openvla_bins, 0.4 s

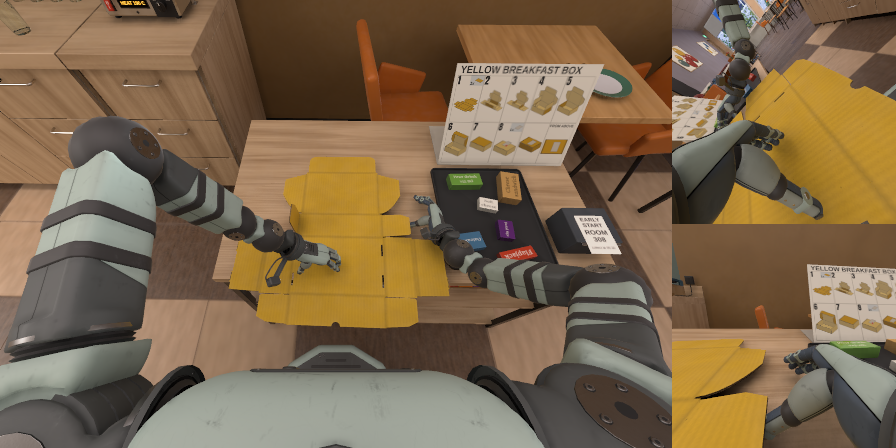R 226 -37 831, -64 -11 76, 45 -86 25, 81, tips 12 -10 103, 18 89 104, 3 90 106, -10 90 102. L -46 120 731, 1 54 84, -99 10 -5, 81, tips 13 10 103, 18 -89 104, 3 -89 105, -11 -90 102. Base. Head 0 60. Camera 1466, 0 -50 -87

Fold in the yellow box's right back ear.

128 128 128 128 128 128 255 128 128 128 128 128 128 128 128 128 128 128 128 128 103 161 136 128 131 255 128 128 128 128 128 128 128 128 128 128 128 128 128 128 128 128 128
